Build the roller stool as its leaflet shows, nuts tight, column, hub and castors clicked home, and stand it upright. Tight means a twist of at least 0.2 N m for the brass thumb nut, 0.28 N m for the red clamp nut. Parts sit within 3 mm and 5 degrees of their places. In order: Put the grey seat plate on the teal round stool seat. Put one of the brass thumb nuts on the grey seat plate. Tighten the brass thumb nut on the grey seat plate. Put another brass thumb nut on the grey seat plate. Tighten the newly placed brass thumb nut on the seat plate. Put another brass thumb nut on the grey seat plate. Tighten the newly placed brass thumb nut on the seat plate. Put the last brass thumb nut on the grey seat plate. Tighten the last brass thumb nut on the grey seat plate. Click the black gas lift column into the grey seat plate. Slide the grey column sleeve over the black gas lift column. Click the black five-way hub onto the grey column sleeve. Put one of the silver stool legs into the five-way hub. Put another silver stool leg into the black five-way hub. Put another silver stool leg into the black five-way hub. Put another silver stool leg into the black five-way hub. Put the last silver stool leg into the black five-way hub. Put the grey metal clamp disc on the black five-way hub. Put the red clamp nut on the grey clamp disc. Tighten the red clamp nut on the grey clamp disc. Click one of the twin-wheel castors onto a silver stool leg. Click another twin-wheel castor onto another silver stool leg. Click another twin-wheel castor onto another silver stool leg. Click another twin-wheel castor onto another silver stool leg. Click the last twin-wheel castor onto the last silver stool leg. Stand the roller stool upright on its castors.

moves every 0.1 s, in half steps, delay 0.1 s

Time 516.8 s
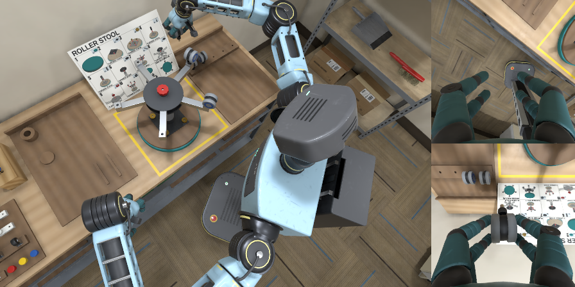C569 R477689442476592531423501437031t518477630i519524631m481524631r481476631e568648416 L454686260501600500530500595045t518530631i519469631m481469631r481531631e485655195

hold
hold
hold
hold
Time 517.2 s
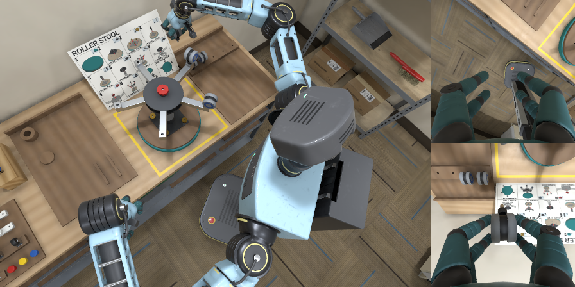C569 R478690443475592530422499437031t518477630i519524631m481524631r481476631e566648415 L455684261500600499530501595045t518530631i519469631m481469631r481531631e483655194

hold
hold
hold
hold
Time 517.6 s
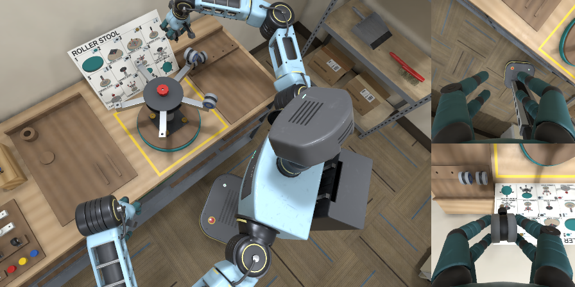C569 R476690441475592530422500437031t518477630i519524631m481524631r481476631e566648415 L454685260500600500530500595045t518530631i519469631m481469631r481531631e483655193

hold
hold
hold
hold
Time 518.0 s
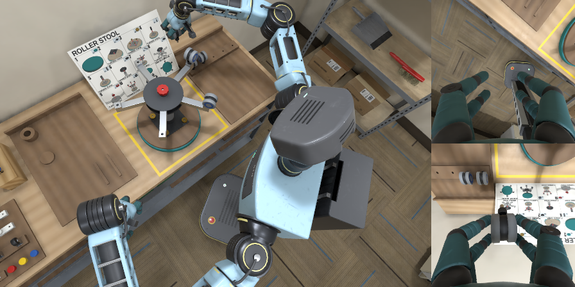C569 R477690442475592530422500437031t518477630i519524631m481524631r481476631e566648415 L454685260500600500530500595045t518530631i519469631m481469631r481531631e483655194

R489494487
R470490473
R438482447503500501500
R410476424t500520493i500468485
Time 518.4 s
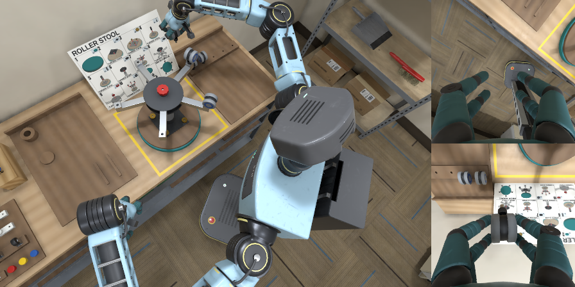C569 R475689440475592530423500437031t518477630i519524631m481524631r481476631e564647414 L454685260500600500530500595045t518530631i519469631m481469631r481531631e483655194

R387472405503502503500
R376468394503502503500
R376470392504502505500
R385476399
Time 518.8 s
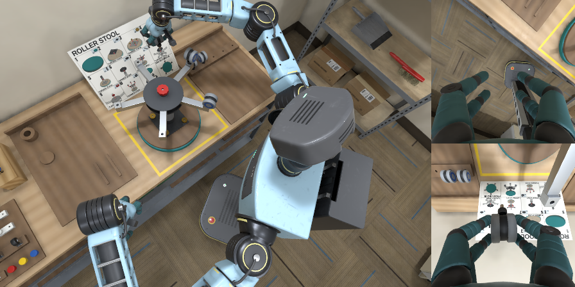C569 R455684424475591532422501438031t518477630i519524631m481524631r481476631e542643404 L454685260500600500530500595045t518530631i519469631m481469631r481531631e483655194

R417492425
R453510456
R482514481
hold
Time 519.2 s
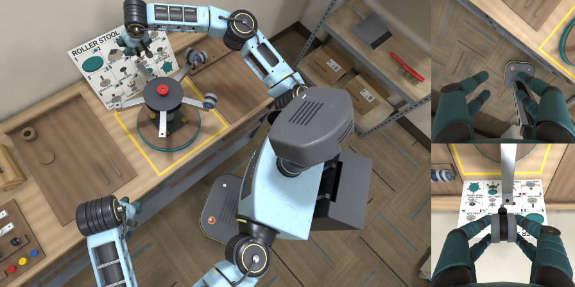C569 R441684412474591533422500438031t518477630i519524631m481524631r481476631e532643396 L454685260500600500530500595045t518530631i519469631m481469631r481531631e483655193

hold
hold
R502500499
hold
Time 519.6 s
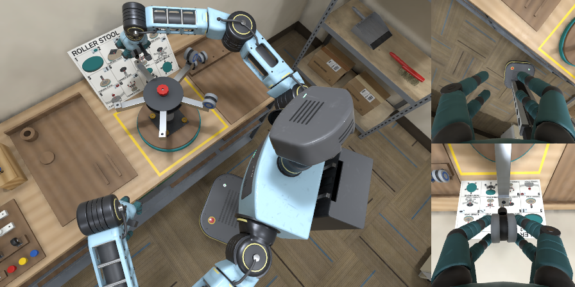C569 R441685412474591533422500438031t518477630i519524631m481524631r481476631e532643396 L454685260500600500530500595045t518530631i519469631m481469631r481531631e483655193

hold
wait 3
R504498500
R505498502
hold
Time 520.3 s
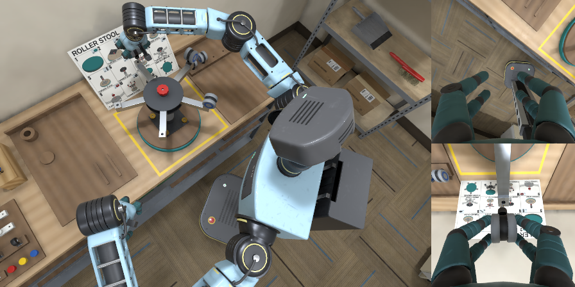C569 R441685412474591533422500438031t518477630i519524631m481524631r481476631e532643396 L454685260500600500530500595045t518530631i519469631m481469631r481531631e483655193

hold
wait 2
R504500499501498502500
R504502499
R504506499498496505500
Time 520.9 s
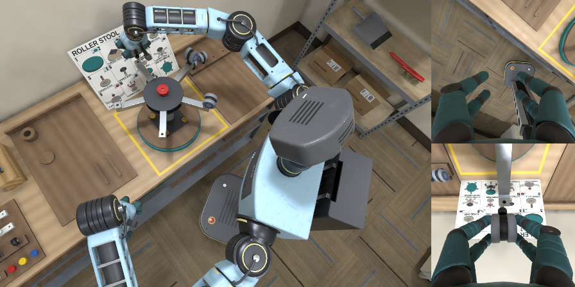C569 R441685412474591533422500438031t518477630i519524631m481524631r481476631e532643396 L454685260500600500530500595045t518530631i519469631m481469631r481531631e483655193

R503508497497494508500
hold
R504504499
R504506499
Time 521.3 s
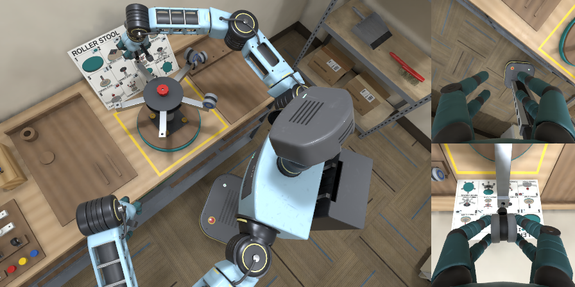C569 R441686412470590531423497436031t518477630i519524631m481524631r481476631e534644399 L454685260500600500530500595045t518530631i519469631m481469631r481531631e483655193

R504510500
R504512500
R503512501t500520494r500532485e497500497
R504514500
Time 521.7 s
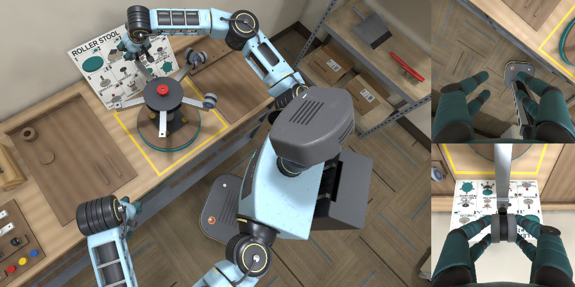C569 R441687412469590531424496435031t518477630i519524631m481524631r481476631e535644399 L454685260500600500530500595045t518530631i519469631m481469631r481531631e483655193

R504514500
R504512500
R504514500
R503514501
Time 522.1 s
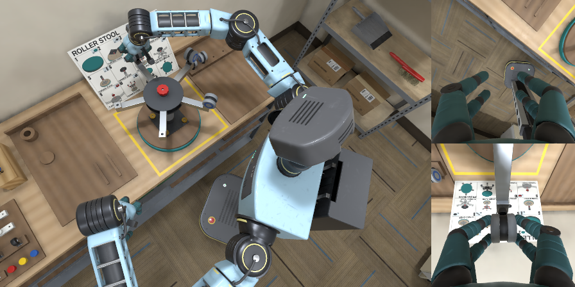C569 R441690412469590531424496435032t518477631i519524631m481524631r481476631e535644399 L454685260500600500530500595045t518530631i519469631m481469631r481531631e483655193

R503514501
R503518501
R503520501
R504524500
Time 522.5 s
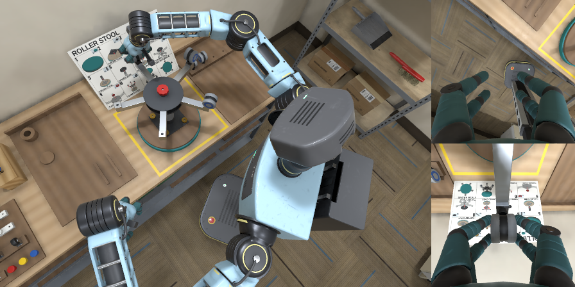C569 R441691412469590531424496435031t518477631i519524631m481524631r481476631e535645400 L454685259500600500530500595045t518530631i519469631m481469631r481531631e483655194

R503528501t500522491r500531486
R501500502500500500500
R503500501499500498500
hold
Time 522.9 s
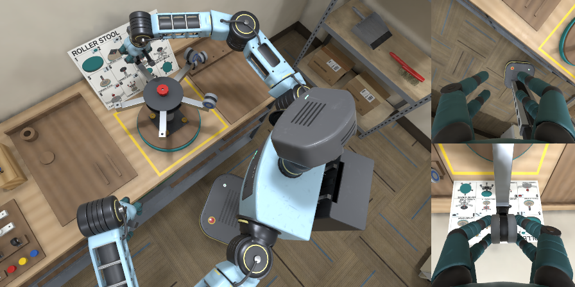C569 R441691412468590531424495436031t518477630i519524631m481524631r481476631e535645399 L454685260500600500530500595045t518530631i519469631m481469631r481531631e483655194

R503502501
hold
hold
R504498500499498498500
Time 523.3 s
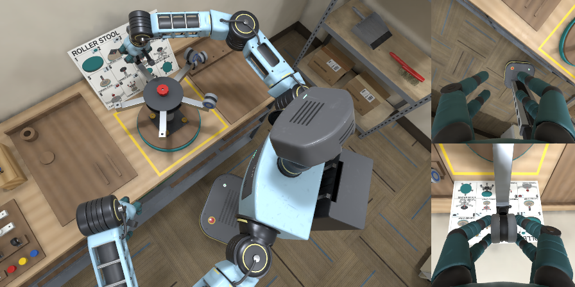C569 R441691412469590531424496435031t518477630i519524631m481524631r481476631e535645400 L454685260500600500530500595045t518530631i519469631m481469631r481531631e483655194

R504496500
R503494501
hold
hold
hold
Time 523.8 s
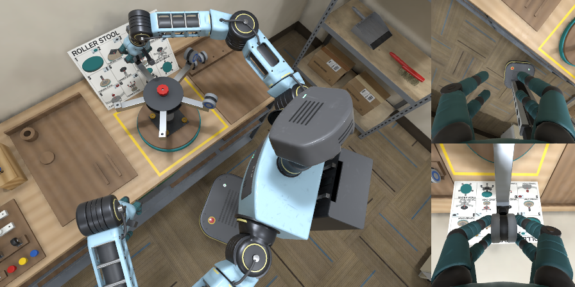C569 R441691412469590530424496435031t518477630i519525631m481524631r481476631e535645400 L454685260500600500530500595045t518530631i519469631m481469631r481531631e483655194

hold
R504498500
hold
hold
hold
R504498500500500500500
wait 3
Rt500515495i500476491m500476491r500523491
Rt500504499i500493498m500493498r500507498
R503496501t500499500i500501500m500501500r500499500
Rt500497500i500503500m500503500r500497500
Rt500495500i500505500m500505500r500495500
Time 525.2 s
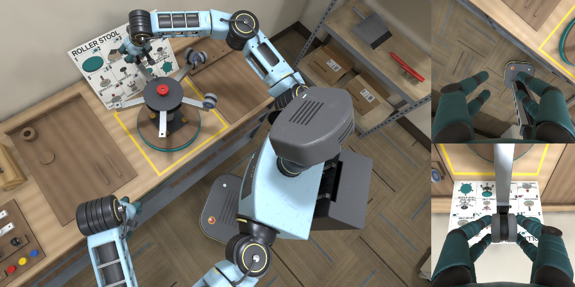C569 R441691412469590531424496435036t518475631i519527631m481527631r481474631e535645400 L454685260500600500530500595045t518530631i519469631m481469631r481531631e483655193

Rt500493500i500505500m500506500r500494500
Rt500495500m500504500
Ri500501500
hold
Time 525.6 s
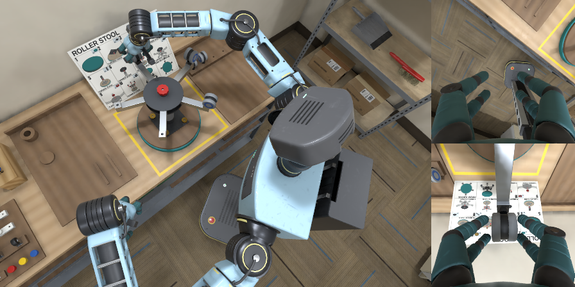C569 R441691412469590531424496435046t518469630i519531631m481531631r481469631e535645400 L454685260500600500530500595045t518530631i519469631m481469631r481531631e483655194

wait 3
R504486499
R504470499
R504440499
R507418502
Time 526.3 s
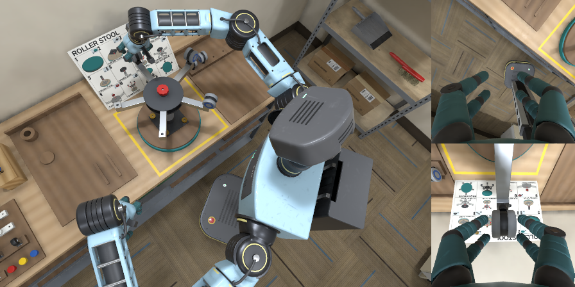C569 R441686412469590531424496435046t518469630i519531631m481531631r481469631e535643399 L454685260500600500530500595045t518530631i519469631m481469631r481531631e483655194

R526410518501500497500
R552418540
R586444569499502496500
R613472591
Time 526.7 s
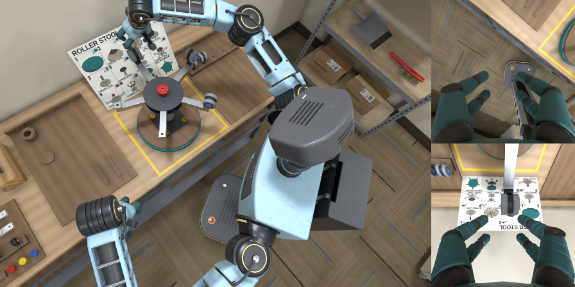C569 R447673417470590531424497435046t518469630i519531631m481531631r481469631e540639401 L454685260500600500530500595045t518530631i519469631m481469631r481531631e483655193

R629494604499502496500
R632508605499502496500
R625526599498502494500
R618542591
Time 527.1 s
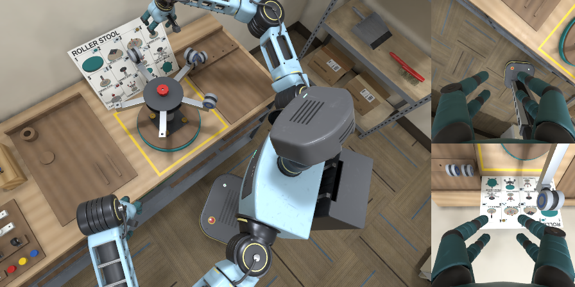C569 R466673433471591530424497436046t518469630i519531631m481531631r481469631e554641409 L454685260500600500530500595045t518530631i519469631m481469631r481531631e483655193

R606564583498502494500
R597586576
R587608567499502496500e571540515
R577626560499502496500
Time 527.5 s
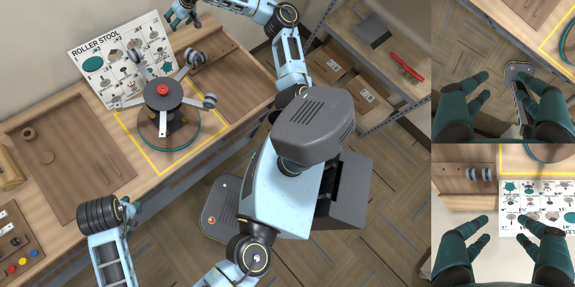C569 R484686449473592530423498436046t518469630i519531631m481531631r481469631e573650416 L454685260500600500530500595045t518530631i519469631m481469631r481531631e483655194

R571638554499502496500
R567646551499502496500
R567650549499502496500
R566650547499502496500
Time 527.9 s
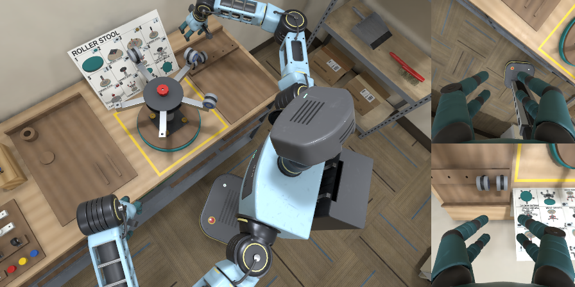C569 R494707457476593529422499437046t518469630i519531631m481531631r481469631e580655417 L454685260500600500530500595045t518530631i519469631m481469631r481531631e483655194

R564650548
R561644545499502498500
R545616532
R528582517
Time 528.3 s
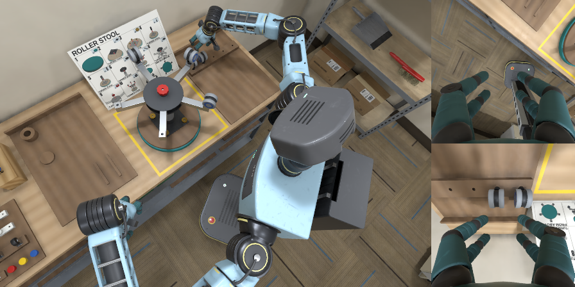C569 R505733465478593528422500438046t518469630i519531631m481531631r481469631e583661417 L454685260500600500530500595045t518530631i519469631m481469631r481531631e483655194

R511544506502500499500
R504520500
hold
R501500497500500500500
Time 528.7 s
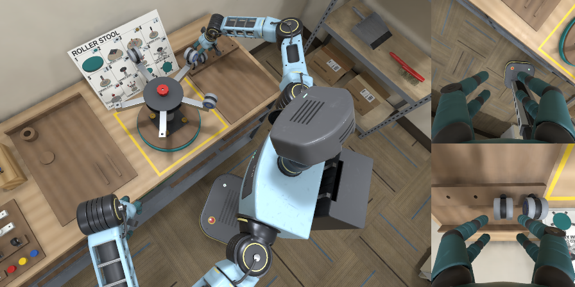C569 R507741467478593529422501438046t518469630i519531631m481531631r481469631e582663417 L454685260500600500530500595045t518530631i519469631m481469631r481531631e483655194

hold
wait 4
R500496496
R499496496
hold
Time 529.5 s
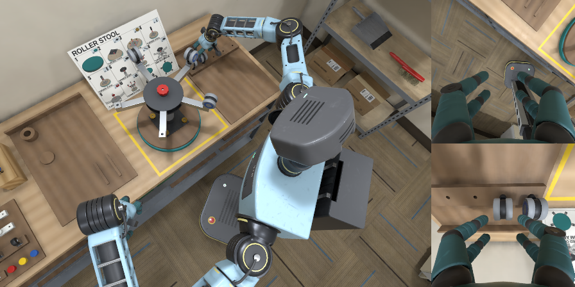C569 R506741467478593528422501438046t518469630i519531631m481531631r481469631e582663417 L454685260500600500530500595045t518530631i519469631m481469631r481531631e483655194

hold
hold
R504520499
R504542499501500502500
R502558499e477506501
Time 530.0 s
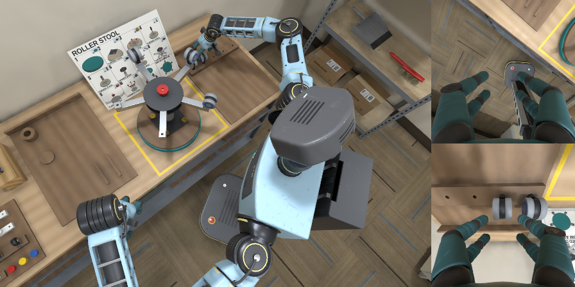C569 R506742467478593528422501438046t518469630i519531631m481531631r481469631e581664417 L454685260500600500530500595045t518530631i519469631m481469631r481531631e483655194

R501558497
R501546497
R501530497
R503516497
